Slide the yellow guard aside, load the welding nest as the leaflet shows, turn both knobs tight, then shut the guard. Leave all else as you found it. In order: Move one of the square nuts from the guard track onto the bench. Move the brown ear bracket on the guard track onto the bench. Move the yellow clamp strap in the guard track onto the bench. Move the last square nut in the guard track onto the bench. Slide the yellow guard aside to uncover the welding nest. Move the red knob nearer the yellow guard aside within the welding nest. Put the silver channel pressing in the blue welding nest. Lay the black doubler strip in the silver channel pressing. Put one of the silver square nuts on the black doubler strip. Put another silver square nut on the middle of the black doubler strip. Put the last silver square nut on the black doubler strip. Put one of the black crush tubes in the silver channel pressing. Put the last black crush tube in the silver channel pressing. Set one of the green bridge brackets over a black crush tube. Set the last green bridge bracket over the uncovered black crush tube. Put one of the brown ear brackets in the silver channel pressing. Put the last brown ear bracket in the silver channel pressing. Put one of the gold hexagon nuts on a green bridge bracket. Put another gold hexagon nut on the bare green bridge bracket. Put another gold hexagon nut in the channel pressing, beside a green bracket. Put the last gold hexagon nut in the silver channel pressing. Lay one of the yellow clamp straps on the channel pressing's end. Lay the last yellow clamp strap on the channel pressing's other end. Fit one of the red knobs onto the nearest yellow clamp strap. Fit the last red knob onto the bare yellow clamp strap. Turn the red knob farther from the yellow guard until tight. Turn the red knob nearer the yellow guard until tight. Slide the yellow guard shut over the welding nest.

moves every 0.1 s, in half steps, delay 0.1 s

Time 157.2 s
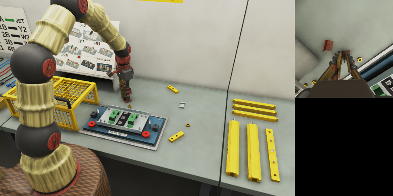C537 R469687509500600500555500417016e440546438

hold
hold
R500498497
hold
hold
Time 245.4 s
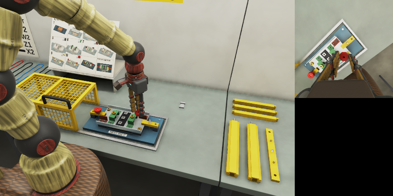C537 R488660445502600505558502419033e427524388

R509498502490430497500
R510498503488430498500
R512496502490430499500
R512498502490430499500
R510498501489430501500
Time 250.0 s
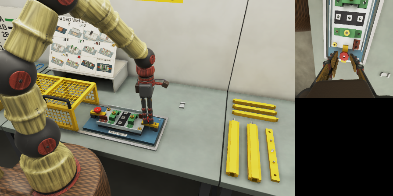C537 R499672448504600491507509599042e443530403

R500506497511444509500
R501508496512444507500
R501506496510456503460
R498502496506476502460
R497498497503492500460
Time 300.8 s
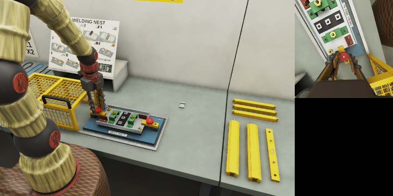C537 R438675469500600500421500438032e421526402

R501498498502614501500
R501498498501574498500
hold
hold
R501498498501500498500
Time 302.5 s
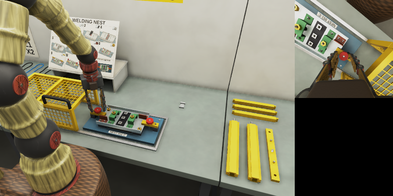C537 R437673469500600500409500459042e420526400

R501498498500378500500
R501498498500378500500
R500498497500380500500
R501496496498380499500
R503496497498380499500
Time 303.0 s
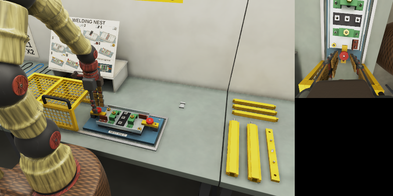C537 R437673469500600500501500400042e420526400

R501496498500378500500
R501498498500378500500
R501498498500380500500
R501498498500380500500
R501496498500380500500
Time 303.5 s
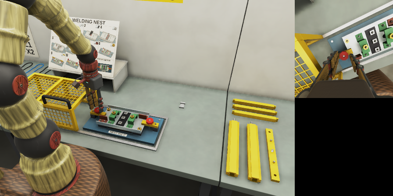C537 R437673469500600500582500443042e420526400

R503496497501378498500
R503496497501378498500
R500498497500380500500
R500498497500380500500
R501498498500380500500
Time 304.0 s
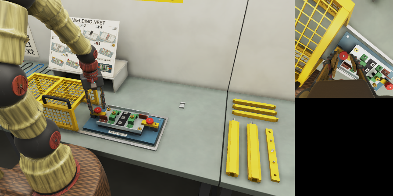C537 R438672468500600500590500544042e420526400

R501496498501378498500
R501496498501378498500
R500498497501380498500
R503504497498380499500
R501506498498380499500
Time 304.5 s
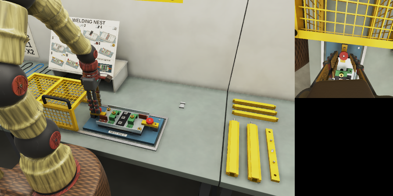C537 R437672469500600501506499600042e420526399

R501508498500378500500
R500504497500404500460
R501500496500450500460
R500498497500486500460
R501498498
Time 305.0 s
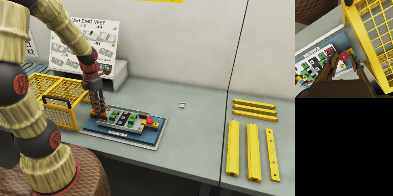C537 R437674469500600500429500570042e421527401

hold
R501496498500500500463
hold
hold
hold
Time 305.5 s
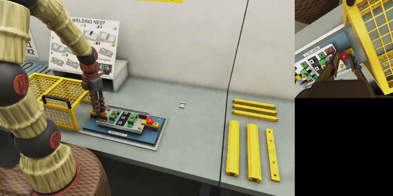C537 R438674469500600500428500570033e421527401

hold
R501496498502526501500
R501496498502570501500
R501496498502606501500
R501496498502620501500
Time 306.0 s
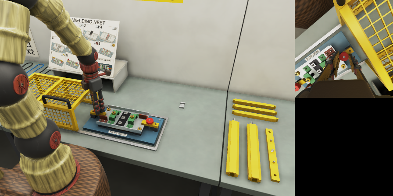C537 R438674469500600500444500583032e421527401

R501496498502620501500
R501496498502620501500
R501496498502622501500
R501496498502622501500
R501496498502622501500
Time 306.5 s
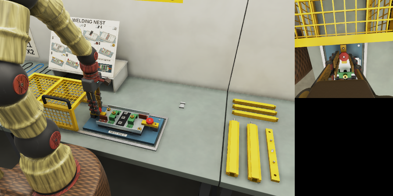C537 R438675469500600500544500590032e421527401

R501496498502620501500
R501496498502620501500
R501496498502620501500
R501496498503622500500
R501496498503622500500
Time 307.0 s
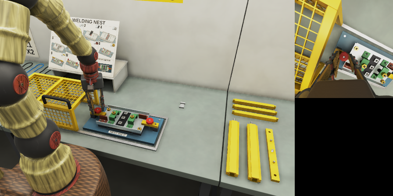C537 R438675469500600500600500506032e421527402

R501496498502622501500
R501496498502620501500
R501496498502620501500
R501496498502622501500
R501496498502622501500
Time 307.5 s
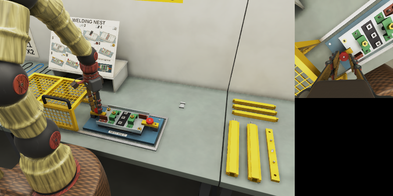C537 R437675469500600500554500416032e421527401

R501496498502622501500
R501496498502620501500
R501496498502620501500
R501496498502620501500
R501496498502622501500
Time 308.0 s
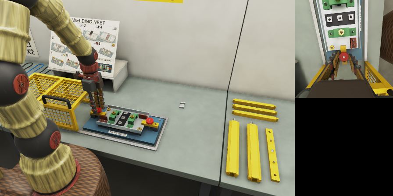C537 R438675469500600500453500412032e421527402

R501496498502622501500
R501496498502622501500
R501496498502596501500
R501496498502550501500
hold
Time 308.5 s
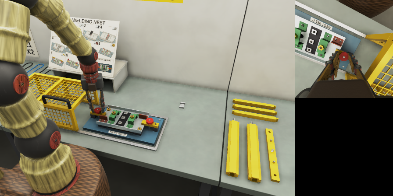C537 R438675469500600499400500492032e421527402

hold
R501496498502500501510
hold
hold
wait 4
R501498496500500500500
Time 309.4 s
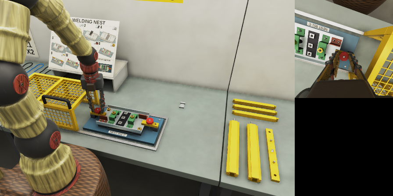C537 R438675469500600500400500499039e421527402

R501498496500492500500
R500490497500454500500
R500484497501410498500
R500484497501384498500
R501492496500380500500
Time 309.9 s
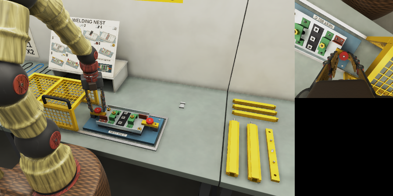C537 R438673469500600500405500469042e420526400

R501496498500380500500
R503498500500380500500
R501496498500378500500
R503496497498378499500
R501496498500378500500
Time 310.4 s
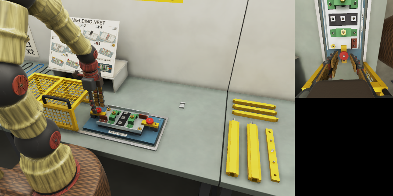C537 R437673469500600500480500402042e420526400

R501498498500380500500
R501498498500380500500
R503496497501380498500
R501496498501380498500
R500496497500378500500
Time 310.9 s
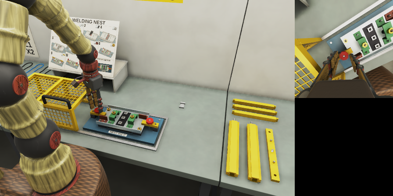C537 R438673469500600500576500435042e420526400

R500498497498378499500
R501498498500380500500
R503498497500380500500
R503496497500380500500
R501496498501378498500
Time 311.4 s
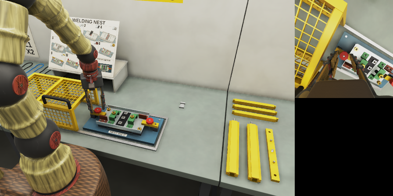C537 R438673469500600500590500544042e420526400

R501496498501378498500
R500498497500380500500
R501498498500380500500
R501500498500380500500
R503504497501378498500
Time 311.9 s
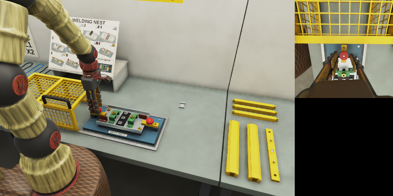C537 R438673469500600500506500600042e420526400

R501508496501378498500
R500506497500386500460
R500502497500426500460
R501500498500470500460
hold
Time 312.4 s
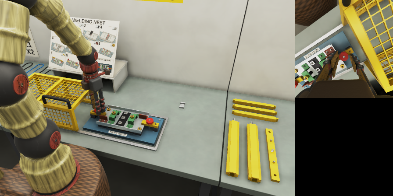C537 R437674469500600500428500570042e421527401

hold
R501496498500500500460
hold
hold
hold
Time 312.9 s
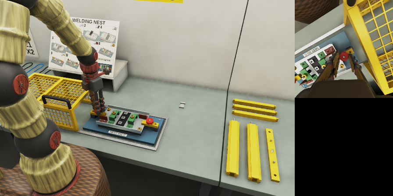C537 R438674469500600500428500570033e421527401

hold
R501496498500508500500
R501496498500546500500
R501496498500588500500
R501496498502612501500
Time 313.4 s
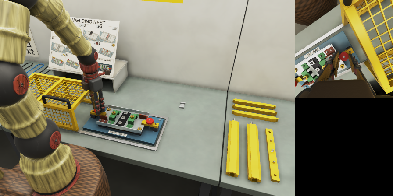C537 R438674469500600500437500577032e421527401

R501496498502618501500
R501496498502618501500
R501496498502618501500
R501496498502618501500
R501496498502618501500
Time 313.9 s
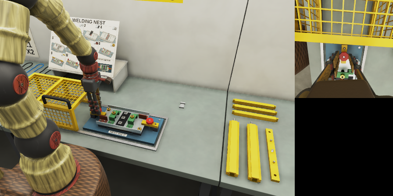C537 R438675469500600500531500595032e421527401

R501496498502616501500
R501496498502616501500
R501496498502618501500
R501496498502618501500
R501496498502618501500
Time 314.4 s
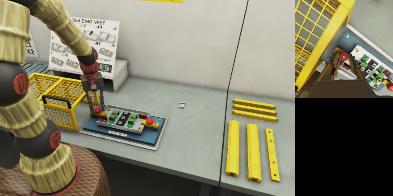C537 R438675469500600499597500523032e421527402

R501496498502618501500
R501496498503618500500
R501496498503618500500
R501496498502618501500
R501496498502614501500
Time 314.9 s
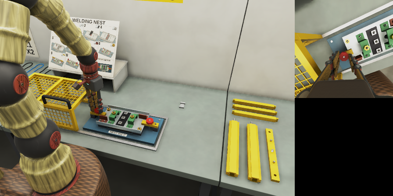C537 R438675469500600500570500428032e421527402

R501496498502596501500
R501496498502578501500
R501496498502568501500
R501496498502566501500
R501496498502566501500
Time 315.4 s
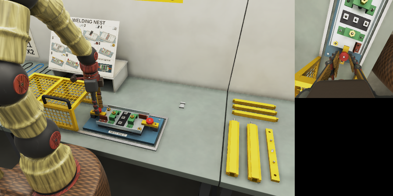C537 R438675469500600500497500400032e421527402

R501496498501566498500
R501496498501568498500
R501496498502568501500
R501496498502570501500
R501496498502566501500
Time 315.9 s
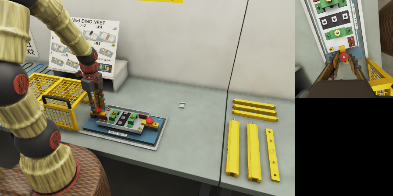C537 R438675469500600500446500416032e421527402

R501496498500546500500
hold
hold
hold
R501496498501502498510
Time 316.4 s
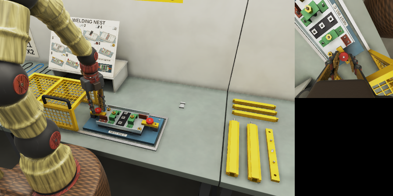C537 R438675468500600500423500437033e421527402

R501496498501500498509
hold
hold
hold
R500498497
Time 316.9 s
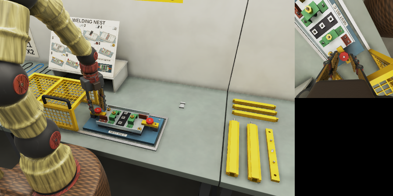C537 R438674469500600500422500437042e421527401

R500482497
R498452496
R489414494500496500500
R479386491500490500497
R462376484499484502497
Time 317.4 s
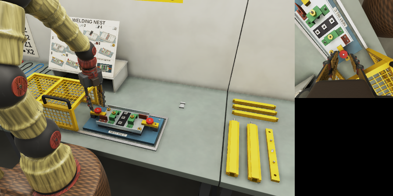C537 R437666468501600500423501436042e419524394

R440384476499476502500
R418404468499466502500
R403428463499460502500
R396452460499456502500
R393478460497456503500
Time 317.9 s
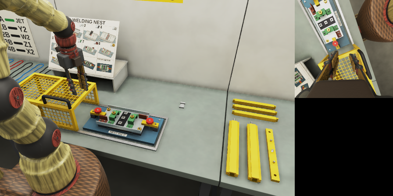C537 R420641462501600501439502420039e414520371

R403498463497460503500
R422512469497468503500
R448522478497478503500
R475532487497488503500
R491534495
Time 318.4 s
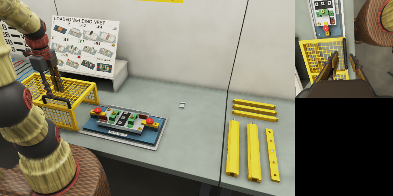C537 R399640455501600501466501406039e417521365

R500530497
R501520496502500501469
R501510496
hold
hold
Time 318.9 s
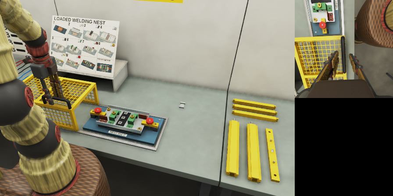C537 R398647454500600500468500405039e416521368

hold
hold
hold
hold
hold
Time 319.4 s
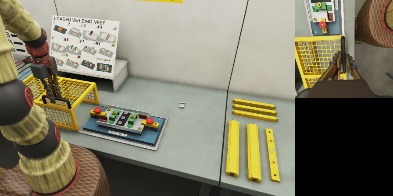C537 R398647454500600500468500405013e416521369

hold
hold
hold
hold
hold
R531496487
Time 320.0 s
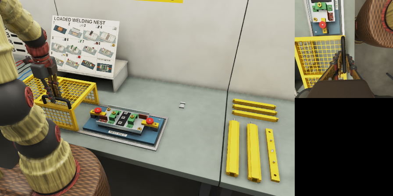C537 R398647454500600500468501405013e416521369

R565496476
R600496464
R618496458
R626496454
R626496454
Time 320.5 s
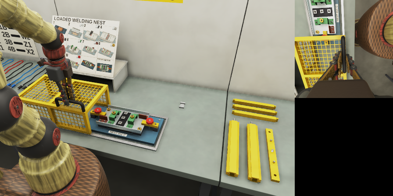C537 R420647447498600501468500405013e413522358

R625496456
R624496455
R624496455
R624496455497500495500
R625496453
